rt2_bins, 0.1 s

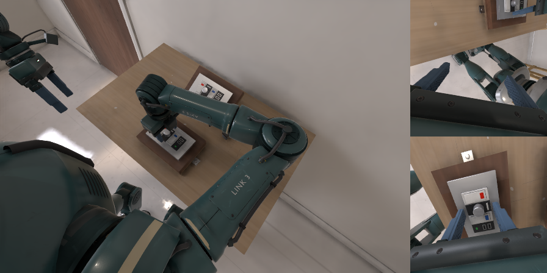R 362 -44 77, 0 0 -100, 97 -26 0, 55. L 290 230 189, -14 -48 -87, -57 -68 47, 110. Base. Camera 139 -267 647, 41 16 -90, 40 -92 2

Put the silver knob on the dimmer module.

0 128 128 129 127 129 128 63 128 128 128 128 128 128 0 128 128 128
